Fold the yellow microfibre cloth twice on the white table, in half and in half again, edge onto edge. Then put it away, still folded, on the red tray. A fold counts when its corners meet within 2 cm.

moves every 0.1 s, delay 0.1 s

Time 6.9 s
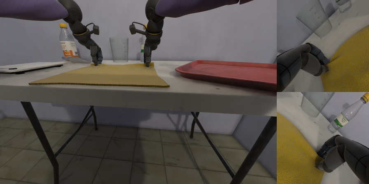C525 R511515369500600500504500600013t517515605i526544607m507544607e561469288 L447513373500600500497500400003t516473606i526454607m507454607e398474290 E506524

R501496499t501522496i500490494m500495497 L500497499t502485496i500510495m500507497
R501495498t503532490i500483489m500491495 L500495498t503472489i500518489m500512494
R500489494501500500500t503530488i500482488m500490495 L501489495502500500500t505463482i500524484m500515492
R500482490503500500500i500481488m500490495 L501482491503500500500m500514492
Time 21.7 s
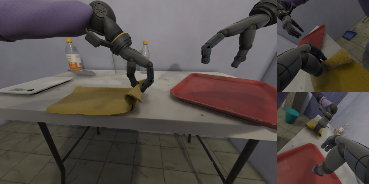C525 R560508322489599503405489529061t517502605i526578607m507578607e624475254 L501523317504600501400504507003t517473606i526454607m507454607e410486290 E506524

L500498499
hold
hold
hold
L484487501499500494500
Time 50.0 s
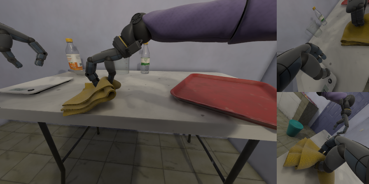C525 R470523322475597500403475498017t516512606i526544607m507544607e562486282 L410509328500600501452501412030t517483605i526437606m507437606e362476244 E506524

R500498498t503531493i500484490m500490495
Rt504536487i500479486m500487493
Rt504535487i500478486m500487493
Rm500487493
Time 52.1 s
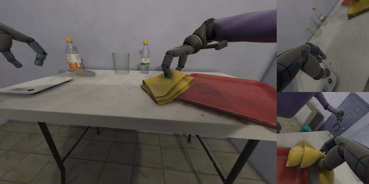C525 R531521337474596496405473483008t517519606i526542608m507542608e587487278 L410509328500600501452501412030t517483605i526437606m507437606e362476244 E506524

R545499503500509500500
R545498502500511499500
R545499500500513499500
R545500499500515500500
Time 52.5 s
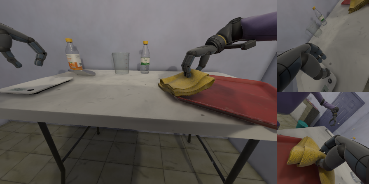C525 R551521340474597500404474497008t516519606i526542608m507542608e598486274 L410508328500600501452501412030t517483605i526437606m507437606e362476244 E506524

R545501498500516500500
R544504496500517499500e528501479
R543509494499517497500e526500478
R542514493499517496500t506537485e523502478
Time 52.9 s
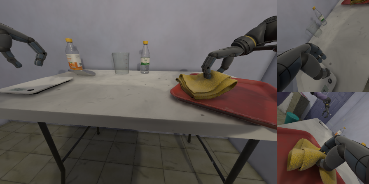C525 R571523339476597506405475521008t515519606i526542608m507542608e612488264 L410508328500600501452501412030t517483605i526437606m507437606e362476244 E506524

R539516492499516496500e520503478
R536513489498514496500
R532508489499513497500
R526505490499510499500
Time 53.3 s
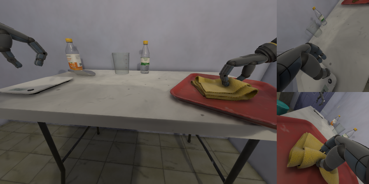C525 R588530336483598508412481543008t514519606i526542607m507542608e622488253 L410508328500600501452501412030t517483605i526437606m507437606e362476244 E506524

R519502491499506499500
R511500495500503499500
hold
R500499499500501500500
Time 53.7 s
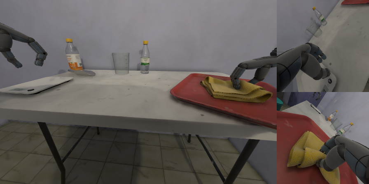C525 R595531333485598509415482550008t513519606i526542607m507542608e627488247 L410508328500600501452501412030t517483605i526437606m507437606e362476244 E506524

hold
hold
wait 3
R498498499
hold
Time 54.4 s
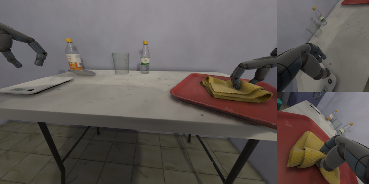C525 R595531333485598509415482550008t513519606i526542607m507542608e627488247 L410508328500600501452501412030t517483605i526437606m507437606e362476244 E506524

hold
R500499499
hold
Rt507535488i500481487m500489494
R501498498t505519496i500499496m500505499
R502498498t504496501i500518500m500524501
R502497498t503485500i500527499m500531499
R502497498t503481499i500525498m500528497
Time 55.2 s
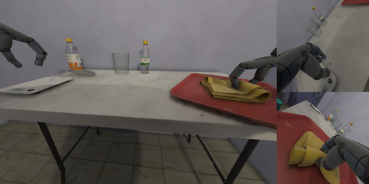C525 R595531333485598509415482550014t514521606i526551608m507551608e627488247 L410508328500600501452501412030t517483605i526437606m507437606e362476244 E506524

R502497498i500517498m500517498
R502497497t500495499i500506499m500506499
hold
R502491497t500501500
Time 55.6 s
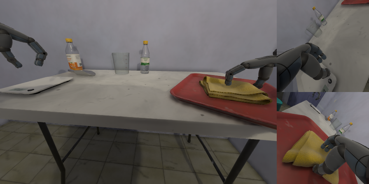C525 R596530332485598509415482550057t517503605i526576606m507576606e627488246 L410508328500600501452501412030t517483605i526437606m507437606e362476244 E506524

R503477496
R504466494500501500500
R503464491499504500500e507483493
R502468490499509499500
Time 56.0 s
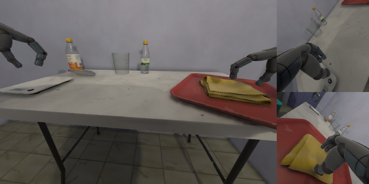C525 R597522331485598509416482551056t517504605i526576606m507576606e629485245 L410508328500600501452501412030t517483605i526437606m507437606e362476244 E506524

R501477492498514499500
R500485493497517499500
R500488493497518498500
R501486493498518498500
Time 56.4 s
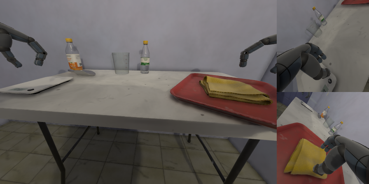C525 R598511328488599509427485567056t517504605i526576606m507576606e633479238 L410508328500600501452501412030t517483605i526437606m507437606e362476244 E506524

R501485492498518498500
R500485491497518498500
R500484491497519498500
R500484491497518499500
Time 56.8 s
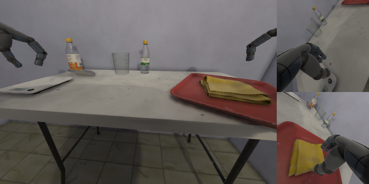C525 R598506325494599508447490584056t517504605i526576606m507576606e636475233 L410508328500600501452501412030t517483605i526437606m507437606e362476244 E506524

R500485491498516499500
R500488493499513499500
hold
hold
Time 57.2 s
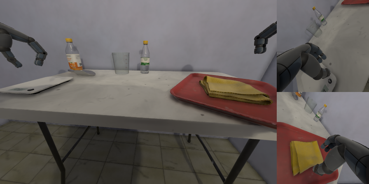C525 R598500322498600506469493595056t517504605i526576606m507576606e637472230 L410508328500600501452501412030t517483605i526437606m507437606e362476244 E506524

R500499499499500500500
R500499499
hold
hold
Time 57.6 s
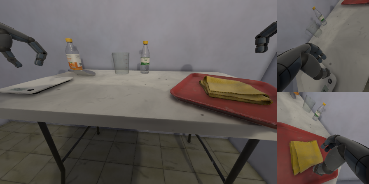C525 R598500321498600505470494595056t517504605i526576606m507576606e637472230 L410508328500600501452501412030t517483605i526437606m507437606e362476244 E506524

hold
hold
hold
hold
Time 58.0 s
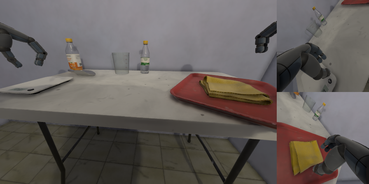C525 R598500321498600505470494595056t517504605i526576606m507576606e637472230 L410508328500600501452501412030t517483605i526437606m507437606e362476244 E506524

hold
hold
hold
hold
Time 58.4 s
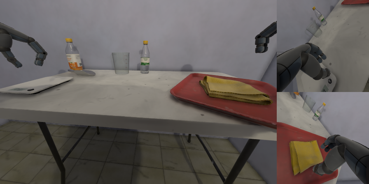C525 R598500321498600505470494595056t517504605i526576606m507576606e637472230 L410508328500600501452501412030t517483605i526437606m507437606e362476244 E506524

done
